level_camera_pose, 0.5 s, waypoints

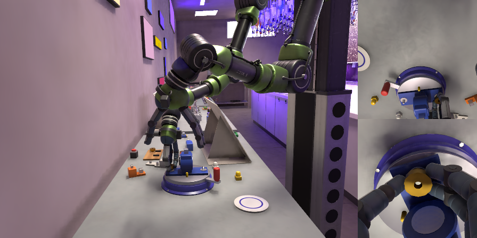R -45 342 928, 0 100 -1, 25 1 97, 20, tips 0 -20 145, 12 17 147, -12 18 147. L -20 182 683, 0 100 0, -96 0 28, 126, tips 0 75 145, 12 -74 147, -12 -74 147. Base. Camera 415, -1 18 98, 100 4 0
R489585482500600499525501597020t500500500i500500500m500500500 L495546421500600500404500528126t500500500i500500500m500500500 B500500500

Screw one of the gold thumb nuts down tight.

R489585482500600499526501597027t500496500i500505500m500505500 L495545421500600500404500528126
